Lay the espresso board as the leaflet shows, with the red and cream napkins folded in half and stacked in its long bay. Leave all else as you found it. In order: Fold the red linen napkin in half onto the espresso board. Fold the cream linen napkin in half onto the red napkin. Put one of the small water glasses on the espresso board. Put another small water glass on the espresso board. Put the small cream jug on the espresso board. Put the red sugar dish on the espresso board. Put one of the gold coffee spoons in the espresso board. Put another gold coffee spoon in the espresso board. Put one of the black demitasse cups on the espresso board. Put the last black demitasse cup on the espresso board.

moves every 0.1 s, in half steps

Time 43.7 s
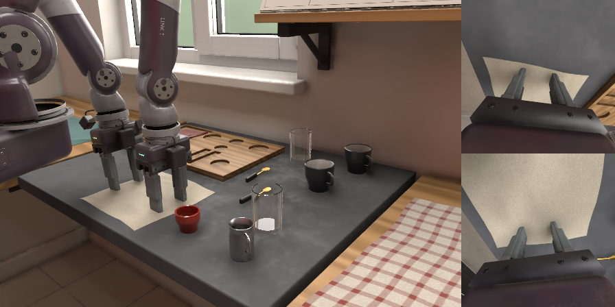C519 R467590426500600500567500574050e468463426 L440590450510599491567500574049e398473450

hold
R497502500500502500500
hold
R497502500500500500494 L499504498500500500495
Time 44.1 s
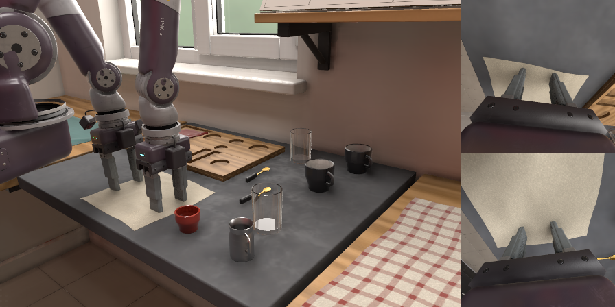C519 R467590426500600500567500574048e468463426 L440590450510599491567500574046e398473450

L499502498
hold
hold
R498502501500500500494 L497504500499500498494
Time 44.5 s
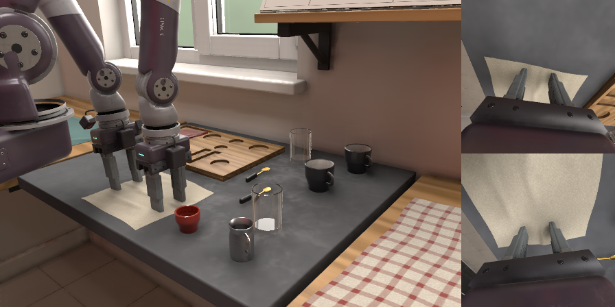C519 R467590426500600500567500574039e468463426 L440590450510599491567500574039e398473450

hold
R497502500500500500494 L497502500500500500494
hold
R500504500500500500494 L499504498500500500494
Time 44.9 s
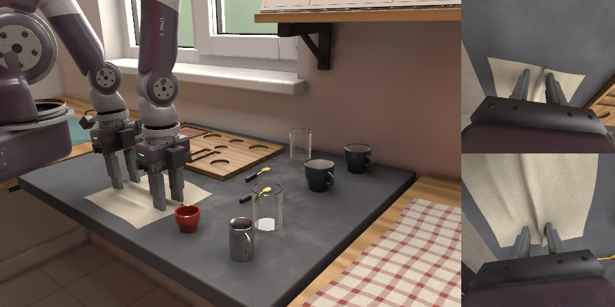C519 R467590426500600500567500574028e468463427 L440590450510599491567500574028e398473450

hold
R500502500500500500494 L497504500500502500494
hold
R497502500500500500494 L498504501499500498494
